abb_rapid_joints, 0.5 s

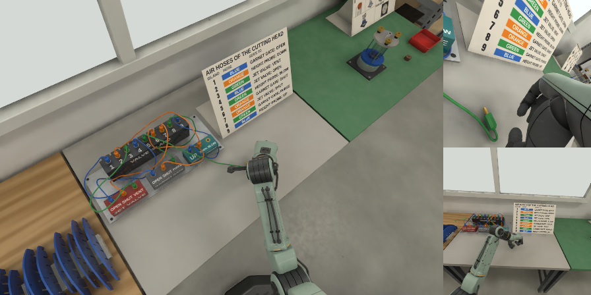R joints 13 20 102 -28 -90 19, 629 -224 36, -10 -19 -98, 72 -69 6, 12, tips 22 34 128, 23 78 130, 8 53 89, -13 48 80. Torso joints 614. Base. Camera 384 187 948, 36 -30 -88, -52 -85 7
MoveAbsJ [13.1,19.7,102.4,-28.3,-89.7,19.2], vmax, fine, tool0;
g_MoveTo 12.3;
Set_thumb [21.9,34.0,128.4];
Set_index [23.3,78.2,130.1];
Set_middle [8.3,52.6,89.4];
Set_ring [-13.3,48.3,79.5];
Set_torso [613.9];
Set_base [0.0,0.0,0.0];

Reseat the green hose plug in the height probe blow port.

MoveAbsJ [14.2,16.8,105.7,-22.9,-82.9,-1.8], vmax, fine, tool0;
g_MoveTo 12.5;
Set_thumb [22.1,34.5,128.4];
Set_index [23.2,78.0,130.1];
Set_middle [8.3,52.5,89.1];
Set_ring [-13.3,47.8,79.1];
